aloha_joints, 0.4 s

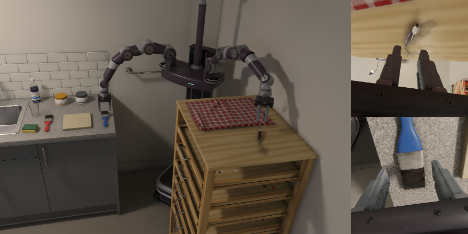R joints 40 72 19 58 -2 31 93, 433 -504 75, 0 -3 -100, 75 -66 2, 68. L joints 58 42 13 55 39 41 -61, 481 683 450, 64 23 -74, -34 94 0, 28. Torso joints 983. Camera 1979 1026 1334, -74 -43 -52, -53 85 5
[1.012, 0.731, 0.235, 0.955, 0.688, 0.717, -1.073, 0.30, 0.697, 1.250, 0.325, 1.007, -0.030, 0.538, 1.621, 0.72, 0.983]

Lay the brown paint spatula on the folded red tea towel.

[1.012, 0.730, 0.235, 0.956, 0.687, 0.717, -1.072, 0.30, 0.641, 1.016, 0.376, 1.191, -0.127, 0.547, 1.584, 0.72, 0.983]
